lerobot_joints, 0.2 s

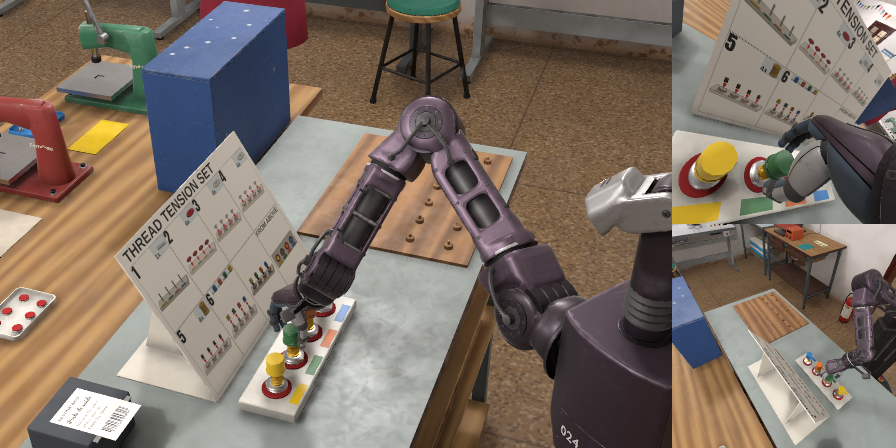R joints 12 126 -48 126 61 -59 124, 268 -515 84, -1 0 -100, 9 -100 0, 46, tips 12 10 104, 20 69 105, 5 69 105, -8 34 53, -18 33 48. Torso joints 607. Base. Camera 860 538 1127, -45 -69 -57, -83 56 -2
{"j1.pos": 12.2, "j2.pos": 125.6, "j3.pos": -48.2, "j4.pos": 126.3, "j5.pos": 61.3, "j6.pos": -59.0, "j7.pos": 123.8, "grip.pos": 57, "thumb_x.pos": 12.4, "thumb_y.pos": 10.2, "thumb_z.pos": 104.1, "index_x.pos": 19.7, "index_y.pos": 68.7, "index_z.pos": 105.5, "middle_x.pos": 4.9, "middle_y.pos": 68.5, "middle_z.pos": 104.9, "ring_x.pos": -8.2, "ring_y.pos": 33.7, "ring_z.pos": 53.4, "little_x.pos": -18.3, "little_y.pos": 33.0, "little_z.pos": 48.0, "t1.pos": 607.0, "forward.pos": 0.0, "left.pos": 0.0, "turn_left.pos": 0.0}

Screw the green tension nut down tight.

{"j1.pos": 18.5, "j2.pos": 130.3, "j3.pos": -60.9, "j4.pos": 127.0, "j5.pos": 47.7, "j6.pos": -35.7, "j7.pos": 106.5, "grip.pos": 56, "thumb_x.pos": 12.6, "thumb_y.pos": 10.0, "thumb_z.pos": 104.1, "index_x.pos": 19.8, "index_y.pos": 67.7, "index_z.pos": 105.5, "middle_x.pos": 5.1, "middle_y.pos": 68.5, "middle_z.pos": 104.9, "ring_x.pos": -8.3, "ring_y.pos": 34.3, "ring_z.pos": 54.7, "little_x.pos": -18.2, "little_y.pos": 33.2, "little_z.pos": 49.1, "t1.pos": 606.8, "forward.pos": 0.0, "left.pos": -0.1, "turn_left.pos": 0.0}
